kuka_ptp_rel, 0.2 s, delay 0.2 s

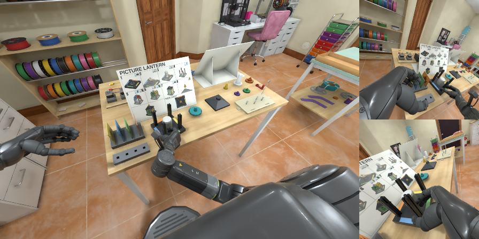R joints 7 10 -44 111 -49 -87 139, 456 -114 929, 84 19 -51, 20 -98 -3, 30, tips 14 24 124, 23 69 125, 7 70 125, -10 41 60, -21 40 54. L joints 13 66 -9 122 95 -47 43, 401 197 1111, -7 -82 -57, -100 9 0, 50, tips 15 -14 124, 21 -79 126, 4 -79 125, -12 -80 122, -28 -82 109. Torso joints 376. Base. Head -23 48. Camera 64 -28 1467, 62 -26 -75, -38 -92 0

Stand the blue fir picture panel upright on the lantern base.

R: PTP_REL {A1 -1.00, A2 0.43, A3 -0.16, A4 2.21, A5 -0.45, A6 -0.91, A7 -0.81}
R: GRIP(32.3)
R: SET_little({little_x -0.2, little_y -0.2, little_z 1.2})
